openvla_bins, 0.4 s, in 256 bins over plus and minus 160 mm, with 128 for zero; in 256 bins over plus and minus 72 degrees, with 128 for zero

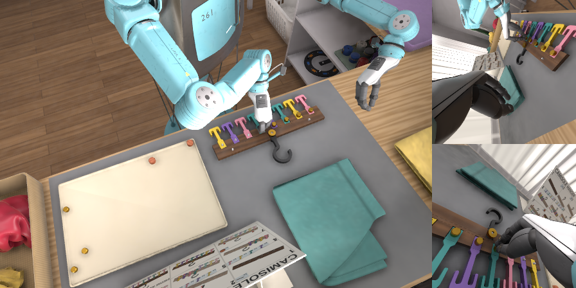R 153 -59 994, 5 49 87, 8 87 -49, 0, tips 15 42 124, 24 49 125, 6 48 124. L 454 -119 886, 22 83 51, 86 -41 31, 10, tips 15 -34 124, 21 -59 125, 4 -59 125. Base. Camera 880, -5 -49 -87

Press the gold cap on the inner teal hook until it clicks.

128 131 132 128 128 128 0 128 127 128 128 128 128 128 129 129 128 128 128 128 128 128 28 128 128 128 128 128 128 128 128 128 128 128 128
